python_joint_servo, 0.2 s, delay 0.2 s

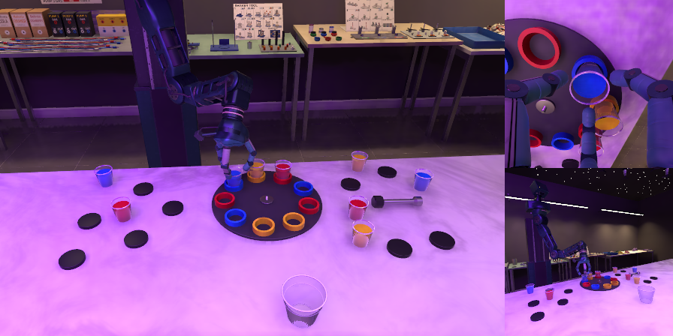R joints -40 18 96 -35 -93 -124, 446 223 77, 0 1 -100, -91 41 0, 59, tips 0 -37 152, 33 19 152, -33 19 152. Torso joints 813. Base. Camera 1371 156 671, -83 11 -54, 13 99 0
arm.servo_j([-0.696, 0.311, 1.677, -0.618, -1.623, -2.166])
arm.gripper.move(0.059)
arm.move_thumb(0.000, -0.037, 0.152)
arm.move_index(0.033, 0.019, 0.152)
arm.move_middle(-0.033, 0.019, 0.152)
torso.move(0.813)
base.move(0.000, 0.000, 0.000)

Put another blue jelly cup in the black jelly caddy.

arm.servo_j([-0.574, 0.221, 1.955, -0.618, -1.753, -2.312])
arm.gripper.move(0.075)
arm.move_thumb(0.000, -0.046, 0.152)
arm.move_index(0.040, 0.023, 0.152)
arm.move_middle(-0.040, 0.023, 0.152)
